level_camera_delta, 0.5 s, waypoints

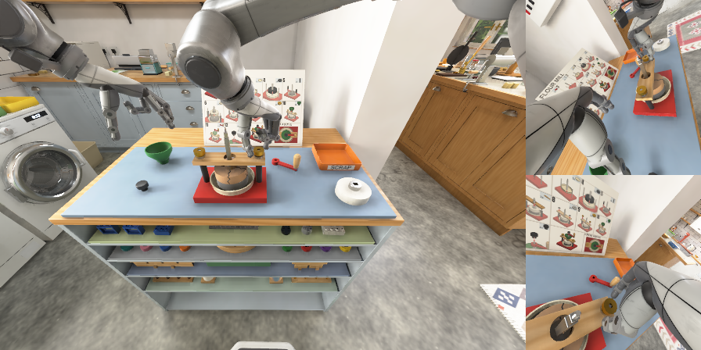R -11 232 395, -2 100 0, 74 1 67, 23, tips 14 24 134, 16 78 136, 7 47 80, -11 44 71. L -298 191 414, 0 100 1, -77 1 -63, 104, tips 9 10 133, 25 -112 135, 7 -113 135, -11 -43 71. Camera 383, 0 63 77, 100 0 0

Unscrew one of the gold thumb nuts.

R500500500499550498501t500500500i500500500m500500500r500500500 L500500500500500500499t500500500m500500500r499500500
